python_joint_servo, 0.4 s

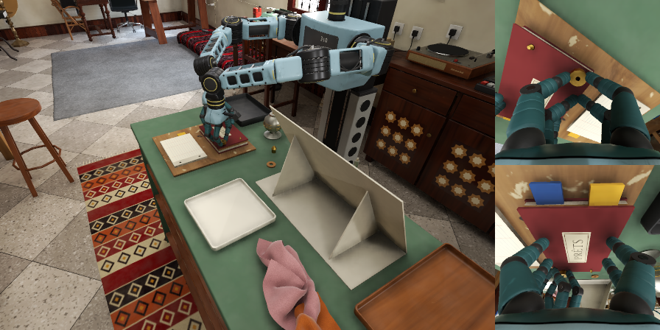R joints 91 25 -102 76 -69 62 43, 539 -25 56, -2 40 -91, -100 -4 0, 80, tips 18 -48 131, 19 48 131, -19 48 131, -19 -48 131. L joints 97 9 -113 56 -71 76 78, 581 68 53, 0 0 -100, 82 57 0, 18, tips 19 17 131, 19 -17 131, -19 -5 127, -19 7 128. Torso joints 624. Base. Camera 890 887 621, -36 -70 -62, -89 46 0
right.servo_j([1.589, 0.440, -1.774, 1.334, -1.201, 1.087, 0.745])
right.gripper.move(0.080)
right.move_thumb(0.018, -0.048, 0.131)
right.move_index(0.019, 0.048, 0.131)
right.move_middle(-0.019, 0.048, 0.131)
right.move_ring(-0.019, -0.048, 0.131)
left.servo_j([1.697, 0.154, -1.977, 0.974, -1.244, 1.328, 1.359])
left.gripper.move(0.018)
left.move_thumb(0.019, 0.017, 0.131)
left.move_index(0.019, -0.017, 0.131)
left.move_middle(-0.019, -0.005, 0.127)
left.move_ring(-0.019, 0.007, 0.128)
torso.move(0.624)
base.move(0.000, 0.000, 0.000)

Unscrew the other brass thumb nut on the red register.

right.servo_j([1.576, 0.439, -1.776, 1.330, -1.205, 1.074, 0.735])
right.gripper.move(0.079)
right.move_thumb(0.019, -0.049, 0.132)
right.move_index(0.019, 0.047, 0.132)
left.servo_j([1.723, 0.167, -2.043, 0.947, -1.177, 1.306, 2.446])
left.gripper.move(0.003)
left.move_thumb(0.019, 0.013, 0.130)
left.move_index(0.019, -0.011, 0.129)
left.move_middle(-0.019, -0.004, 0.127)
left.move_ring(-0.019, 0.006, 0.127)
